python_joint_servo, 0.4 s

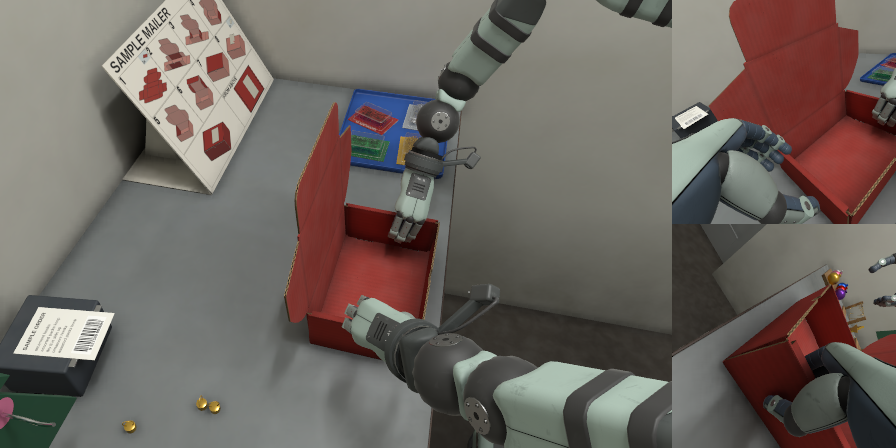R joints 105 6 0 86 -37 -10 -91, 509 -112 798, 20 0 -98, 0 100 0, 3, tips 14 33 102, 17 49 104, 3 49 104, -10 49 101. L joints 118 47 27 106 -4 -6 -39, 507 155 919, -16 -53 -83, -95 30 -1, 48, tips 12 -9 104, 18 -70 105, 3 -70 105, -11 -70 102. Torso joints 748. Base. Camera 508 538 1504, 13 -67 -73, -98 -21 2
right.servo_j([1.836, 0.112, -0.004, 1.505, -0.646, -0.167, -1.589])
right.gripper.move(0.003)
right.move_thumb(0.014, 0.033, 0.102)
right.move_index(0.017, 0.049, 0.104)
right.move_middle(0.003, 0.049, 0.104)
right.move_ring(-0.010, 0.049, 0.101)
left.servo_j([2.057, 0.825, 0.475, 1.858, -0.067, -0.110, -0.672])
left.gripper.move(0.048)
left.move_thumb(0.012, -0.009, 0.104)
left.move_index(0.018, -0.070, 0.105)
left.move_middle(0.003, -0.070, 0.105)
left.move_ring(-0.011, -0.070, 0.102)
torso.move(0.748)
base.move(0.000, 0.000, 0.000)

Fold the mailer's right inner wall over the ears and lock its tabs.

right.servo_j([1.816, 0.119, 0.000, 1.453, -0.648, -0.199, -1.575])
right.gripper.move(0.000)
right.move_thumb(0.014, 0.038, 0.100)
right.move_index(0.017, 0.045, 0.104)
right.move_middle(0.003, 0.048, 0.103)
right.move_ring(-0.010, 0.050, 0.100)
left.servo_j([1.966, 0.948, 0.511, 1.766, -0.187, -0.222, -0.565])
left.gripper.move(0.044)
left.move_thumb(0.012, -0.014, 0.104)
left.move_index(0.018, -0.068, 0.105)
left.move_middle(0.003, -0.068, 0.105)
left.move_ring(-0.011, -0.069, 0.102)
